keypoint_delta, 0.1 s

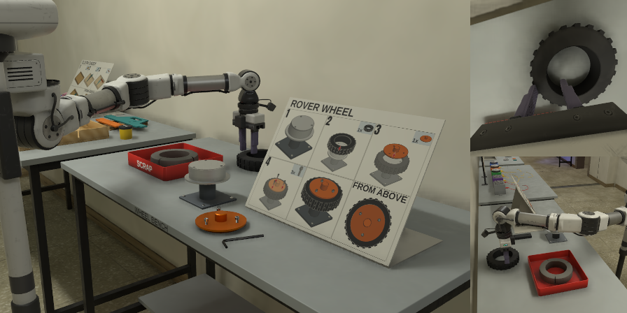R 42 386 1580, 0 100 1, 62 0 -78, 46. Base. Camera 438, 0 25 97, 100 0 0

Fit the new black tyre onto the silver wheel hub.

R501492515497499502503499495 B500500500
